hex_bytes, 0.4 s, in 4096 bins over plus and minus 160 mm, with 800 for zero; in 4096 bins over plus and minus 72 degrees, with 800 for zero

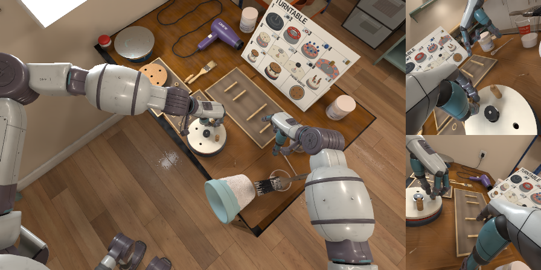R 251 827 298, -17 99 -4, -21 0 98, 85, tips 21 -14 152, 21 130 153, 9 54 93. L 29 854 362, 4 100 2, -96 5 -29, 5, tips 21 -46 153, 33 -67 154, 8 -74 154. Base. Camera 1695, -1 94 34, 100 1 0

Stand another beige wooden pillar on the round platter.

800800800800800800494800800800800800800800800800800800800800800800F788128A78338077DB80980275D846800800800
